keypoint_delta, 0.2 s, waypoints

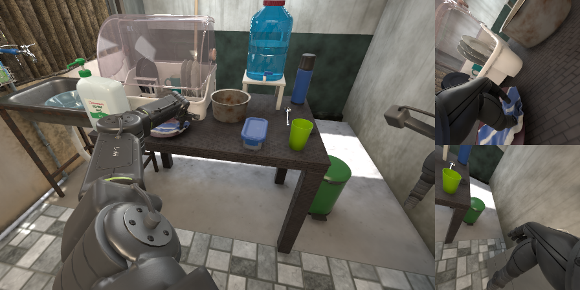R 333 250 218, 0 100 0, 83 0 56, 81, tips 13 -10 103, 18 89 104, 3 90 105, -11 90 102, -24 88 86. L -160 469 779, -20 97 14, -6 13 -99, 14, tips 12 -20 104, 13 -58 105, 5 -36 62, -9 -34 54, -18 -32 50. Camera 504, 0 60 80, 100 0 0

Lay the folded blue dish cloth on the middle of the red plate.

R500500500500500500500499500 L499491495500502492501500506t500506500i500497500m500500501r500500501l501500500
